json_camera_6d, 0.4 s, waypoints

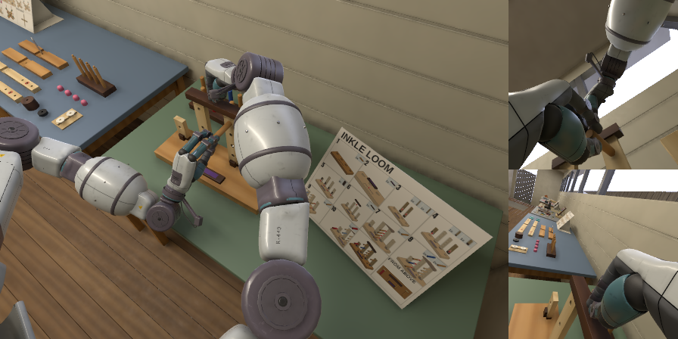R -117 -209 838, -27 40 88, -42 -87 27, 0, tips 18 57 150, 25 67 156, 9 56 79. L -122 -80 833, 56 -69 46, 4 57 82, 6, tips 21 -46 153, 34 -72 154, 8 -71 154. Base. Camera 1637, -3 -59 -81
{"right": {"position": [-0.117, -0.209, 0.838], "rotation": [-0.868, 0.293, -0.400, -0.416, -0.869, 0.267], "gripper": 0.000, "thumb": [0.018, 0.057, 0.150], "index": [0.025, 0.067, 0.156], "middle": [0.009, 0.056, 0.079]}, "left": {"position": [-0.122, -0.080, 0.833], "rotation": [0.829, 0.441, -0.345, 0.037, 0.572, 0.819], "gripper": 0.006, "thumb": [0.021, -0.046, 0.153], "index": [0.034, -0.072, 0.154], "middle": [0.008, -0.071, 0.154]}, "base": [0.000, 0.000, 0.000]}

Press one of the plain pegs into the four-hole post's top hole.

{"right": {"position": [-0.117, -0.201, 0.858], "rotation": [-0.868, 0.292, -0.403, -0.419, -0.864, 0.278], "gripper": 0.000, "thumb": [0.024, 0.078, 0.141], "index": [0.030, 0.036, 0.142], "middle": [0.009, 0.056, 0.079]}, "left": {"position": [-0.121, -0.081, 0.838], "rotation": [0.829, 0.440, -0.346, 0.035, 0.576, 0.816], "gripper": 0.008, "thumb": [0.021, -0.044, 0.153], "index": [0.034, -0.073, 0.154], "middle": [0.008, -0.072, 0.154]}, "base": [0.000, 0.000, 0.000]}
